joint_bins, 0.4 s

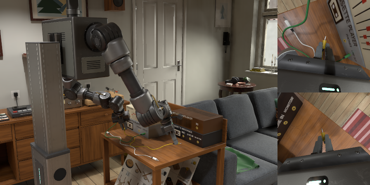R joints 18 20 -39 84 -23 -82 104, 510 -248 62, 29 -27 -92, -71 -71 -2, 11. L joints 20 21 -66 94 -5 -83 117, 443 149 60, 40 20 -90, 70 -69 16, 11. Torso joints 935. Base. Camera -582 -1259 645, 62 76 -20, 77 -64 -1

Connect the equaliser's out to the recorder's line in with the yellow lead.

144 134 127 111 100 165 92 0 119 130 165 151 57 144 89 0 127 128 128 128
